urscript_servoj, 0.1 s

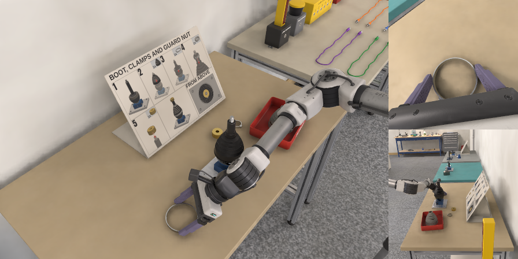R joints 44 80 -106 101 -143 45 -121, 875 121 856, 68 27 -68, 37 -93 0, 90. Torso joints 687. Base. Camera 723 601 1674, 16 -70 -69, -98 -21 -2
servoj([0.7709, 1.4036, -1.8419, 1.7637, -2.4944, 0.7771, -2.1092])
rq_move(46)
set_torso([0.687])
set_base([0.000, 0.000, 0.0000])

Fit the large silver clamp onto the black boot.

servoj([0.7711, 1.4102, -1.8386, 1.7679, -2.4874, 0.7806, -2.1098])
rq_move(65)
set_base([0.000, 0.000, -0.0001])
